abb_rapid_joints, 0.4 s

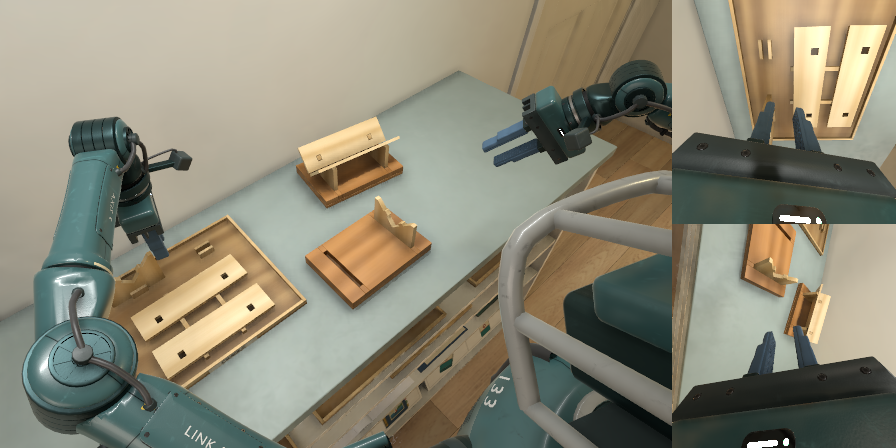R joints 116 66 -91 112 -65 60 -97, 471 -178 190, 43 61 -67, 39 55 74, 26. L joints 124 44 -122 60 -66 96 -74, 547 397 120, 0 0 -100, -99 -10 0, 27. Torso joints 255. Base. Camera 20 260 672, 63 -20 -75, -35 -94 -3
T_ROB_R: MoveAbsJ [116.2,66.0,-90.6,111.6,-65.5,60.0,-97.0], vmax, fine, tool0;
T_ROB_R: g_MoveTo 26.4;
T_ROB_L: MoveAbsJ [123.7,44.1,-122.3,60.1,-66.1,95.7,-73.6], vmax, fine, tool0;
T_ROB_L: g_MoveTo 27.1;
Set_torso [255.0];
Set_base [0.0,0.0,0.0];

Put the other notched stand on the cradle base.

T_ROB_R: MoveAbsJ [116.3,66.0,-90.6,111.5,-65.4,60.0,-97.0], vmax, fine, tool0;
T_ROB_L: MoveAbsJ [121.1,44.0,-126.0,47.9,-65.4,95.2,-73.7], vmax, fine, tool0;
Set_base [-0.2,0.0,0.0];
